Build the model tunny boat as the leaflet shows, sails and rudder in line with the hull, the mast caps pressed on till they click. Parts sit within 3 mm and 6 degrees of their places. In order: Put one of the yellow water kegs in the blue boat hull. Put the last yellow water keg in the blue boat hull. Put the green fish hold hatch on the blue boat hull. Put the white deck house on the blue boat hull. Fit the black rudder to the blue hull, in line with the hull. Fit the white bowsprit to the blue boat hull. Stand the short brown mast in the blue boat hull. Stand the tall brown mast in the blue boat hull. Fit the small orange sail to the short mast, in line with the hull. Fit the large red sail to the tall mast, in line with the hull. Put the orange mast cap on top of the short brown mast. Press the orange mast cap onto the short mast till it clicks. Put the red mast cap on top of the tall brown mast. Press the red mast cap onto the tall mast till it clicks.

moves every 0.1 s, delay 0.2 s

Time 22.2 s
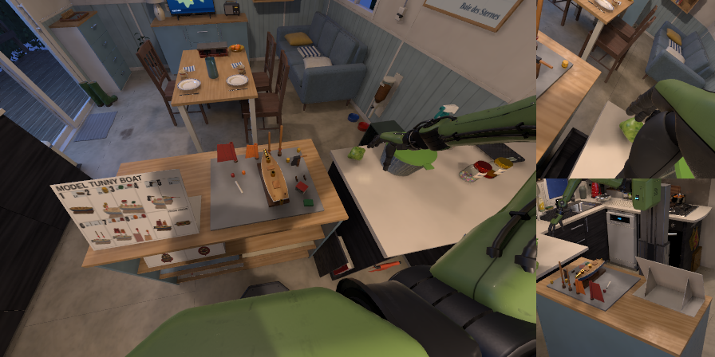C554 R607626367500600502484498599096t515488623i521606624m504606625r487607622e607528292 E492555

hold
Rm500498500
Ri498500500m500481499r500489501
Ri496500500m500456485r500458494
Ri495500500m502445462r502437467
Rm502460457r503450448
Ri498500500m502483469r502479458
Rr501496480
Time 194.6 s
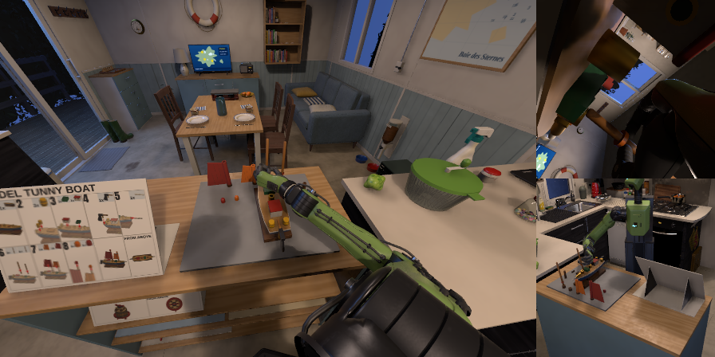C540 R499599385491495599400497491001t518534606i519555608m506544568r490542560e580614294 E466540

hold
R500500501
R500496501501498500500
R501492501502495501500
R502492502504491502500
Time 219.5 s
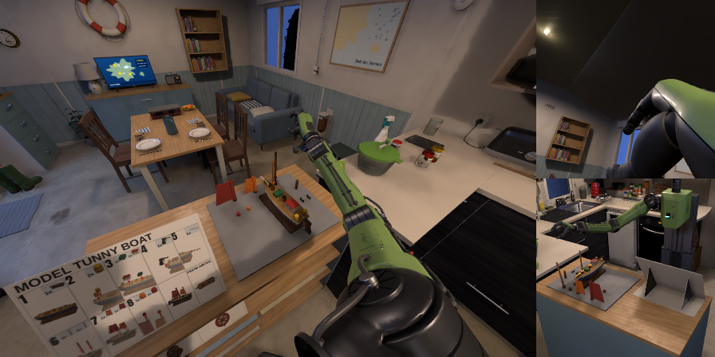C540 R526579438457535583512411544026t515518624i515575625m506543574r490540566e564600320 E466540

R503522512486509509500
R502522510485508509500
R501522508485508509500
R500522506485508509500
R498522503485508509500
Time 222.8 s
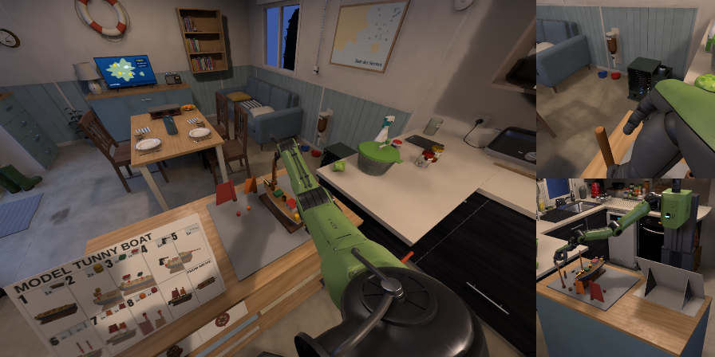C540 R515626441458581542570499571026t515518624i515575625m506543574r490540566e532593331 E466540

R494508504500498500500
R495507503500498500500
R495505502
R497502501500499500500
hold
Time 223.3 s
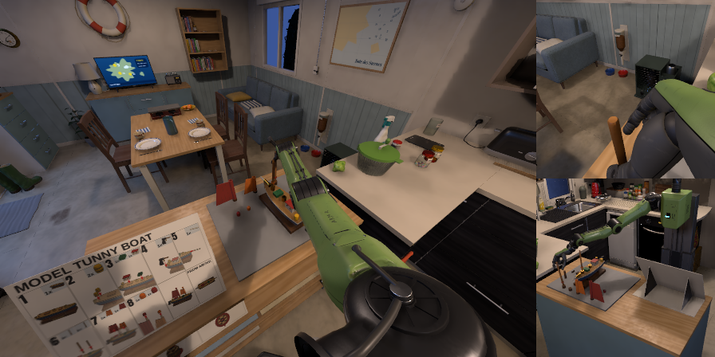C540 R512631444456581540567500574026t515518624i515575625m506543574r490540566e528587335 E466540

hold
hold
Rt500505500i500495500
hold
Rt500505500i500495500
Rt500504500i500495500m500500501
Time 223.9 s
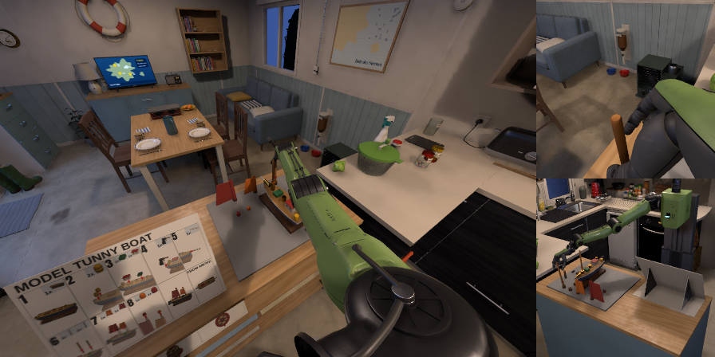C540 R511631444456581539566500575025t515519624i515574625m506543574r490540566e527585335 E466540

Rt500504500i500495500
Rt500504500i500495500
Rt500504500i500495500
Rt500504500i500495500
Rt499504500i500495500
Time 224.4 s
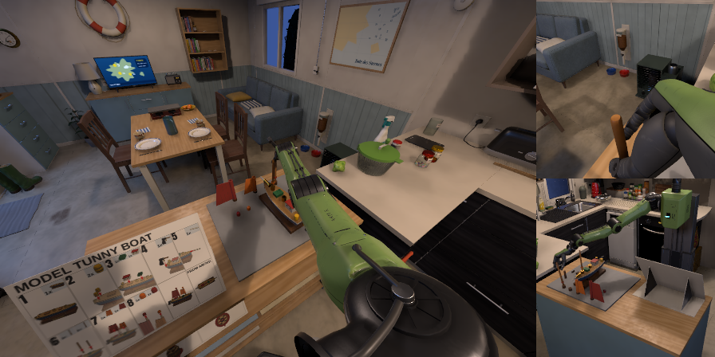C540 R511631444456581539566500575014t515526624i515566625m507543574r490540566e527585335 E466540

Rt500504500i501495500
Rt500505500i501494500
Rt500505500i500494500
Rt500505500i500494500
Rt500504498i500495498m500500499
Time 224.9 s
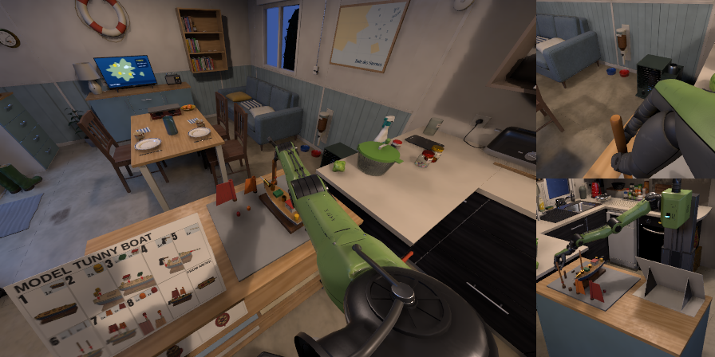C540 R511631444456581539566500575004t515532625i516559626m507543575r490540566e527585335 E466540

Rt501510496i502489495m500500497r500501498
Rt502517494i503484493r500500497
Rt502517494i503484493m500500497r500500497
Rt502517494m500500497r500500497
Rm500500497r500500497
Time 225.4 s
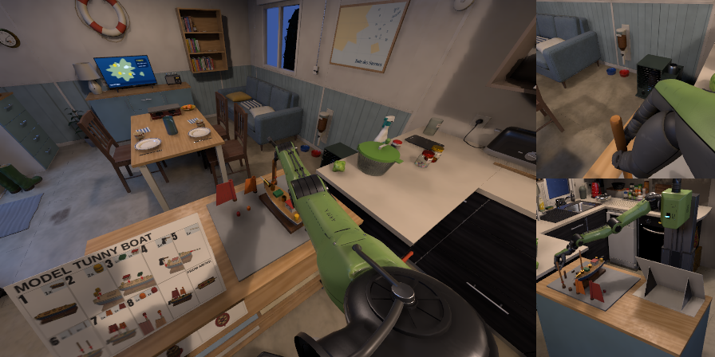C540 R511631444456581539566500575000t515534624i516556625m507543572r490540564e527585335 E466540

Rm500500497r500500497
Rm500500497r500500497
R500496500
R500489500500501500500m500500497r500501498
R500483499
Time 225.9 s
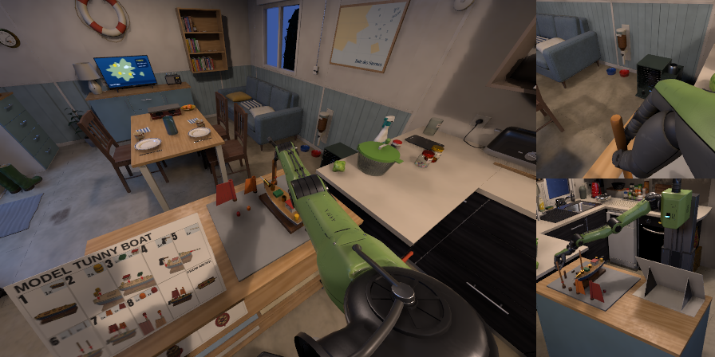C540 R511631444456581539566500575000t515535624i516556625m507544568r490540559e527585335 E466540

R501481498500502500500t501516495m500500497r500501498
R504480496501503500500
R508479492501505500500
R511479485501506500500m500501499r499502499
R512477479501506500500
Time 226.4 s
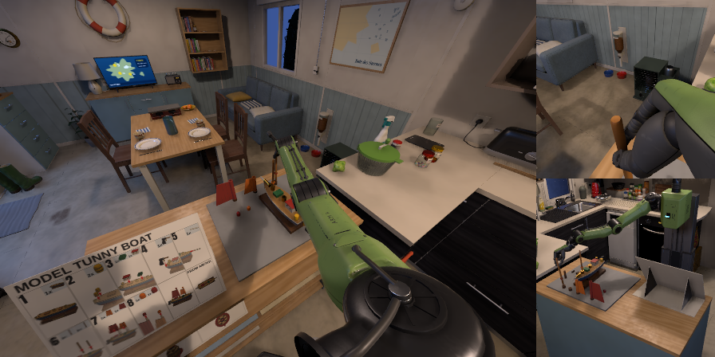C540 R512623444457580541569500573000t515535624i516556625m507544564r490541556e529588334 E466540

R510476474502506500500
R507475470502506500500
R505476465502505500500
R503477460502505499500
R501480456502504499500
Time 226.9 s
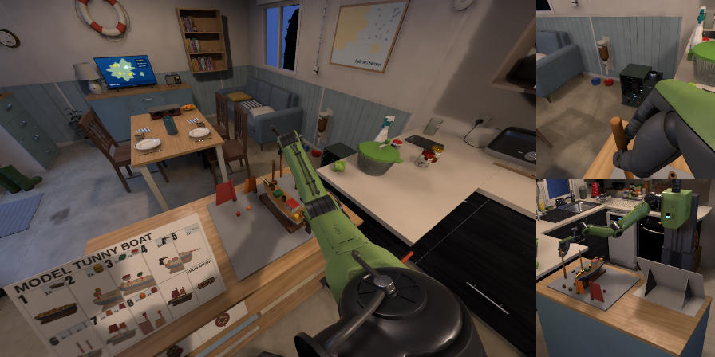C540 R518611432462579548576498565000t514535624i516556625m507545563r489543555e539600328 E466540

R499483452501504500500
R497486450501503500500t503517494
R497488450501502500500
R498491454501502500500
R499496459501501500500
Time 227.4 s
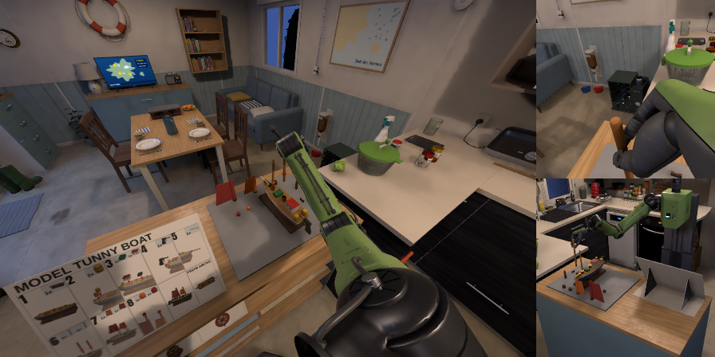C540 R519601409466577554581495559000t514535624i516556625m507545563r489543555e551608320 E466540

R500501467
R500504478
R499507487
R499511493
R499510497
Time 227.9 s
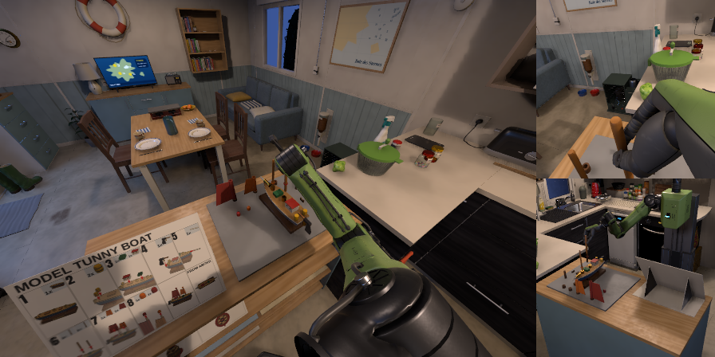C540 R519599390467576556582493557000t515535624i516556625m507545563r489543555e559611313 E466540

R500505499
hold
hold
hold
R500501500499502501500
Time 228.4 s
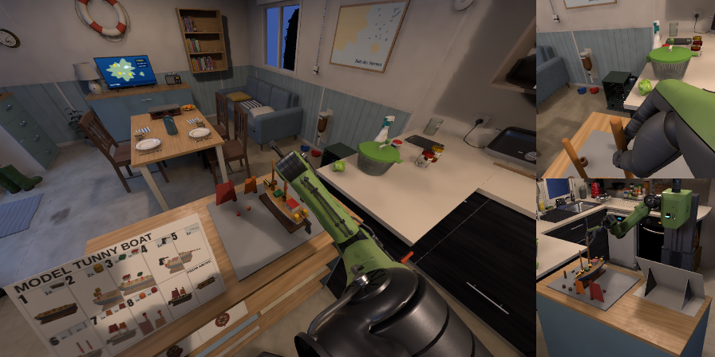C540 R519603388467576556582494557000t515535624i516556625m507545563r489543555e561613311 E466540

R501502500499503502500
R500502500499503502500
R500502501499502502500
R500501501499502501500
hold
hold
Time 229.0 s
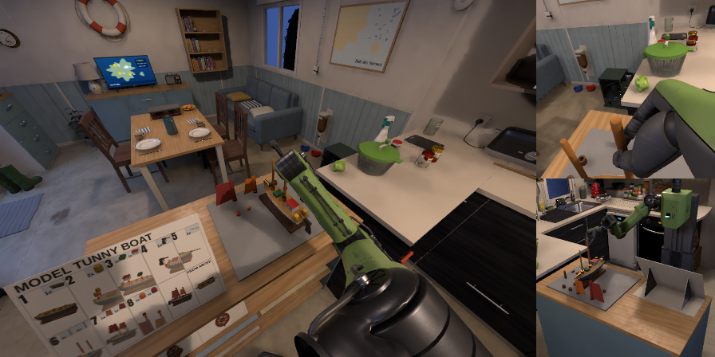C540 R519603388467576556584497554000t515535624i516556625m507545563r489543555e560613311 E466540

hold
R500500499500501500500
R500500499500501501500
R499501500
R499503500t504517494
R500504500
